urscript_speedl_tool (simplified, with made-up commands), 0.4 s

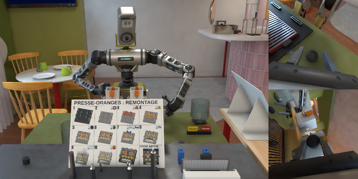R -158 554 1622, 74 -14 -66, -17 -98 1, 41. L 180 707 1579, -37 64 67, 88 0 47, 59. Base. Camera 762, -1 31 95, 100 2 0

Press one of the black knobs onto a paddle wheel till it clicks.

right: speedl(in_tool([0.013, 0.003, -0.013, 0.00, 0.00, 0.00]), a=5)
right: rq_move(181)
left: speedl(in_tool([0.000, 0.000, 0.000, 0.00, 0.00, 0.00]), a=5)
left: rq_move(118)
set_base([0.001, 0.000, 0.001])
